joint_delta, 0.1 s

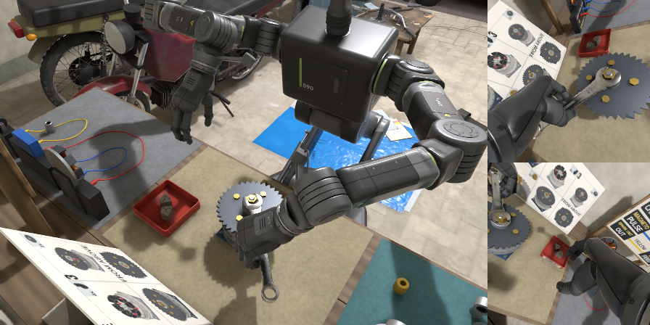R joints 126 40 -87 111 78 -89 71, 521 -122 183, 0 0 -100, 100 -1 0, 59, tips 15 10 124, 24 83 125, 6 84 125, -10 40 66, -21 39 59. L joints 114 31 -95 61 116 -69 -21, 649 148 100, -17 -1 -99, -61 78 10, 3, tips 18 -34 124, 21 -51 122, 4 -53 122, -12 -53 120, -28 -56 109. Torso joints 148. Base. Camera 976 347 713, -57 -42 -70, -59 81 0

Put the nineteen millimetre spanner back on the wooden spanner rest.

R501500501501501499501500t500499500i500500500r500500500l500500500 L511513494524496510534497t500478492i500503498m500499500r500500500l501500500 B500500500
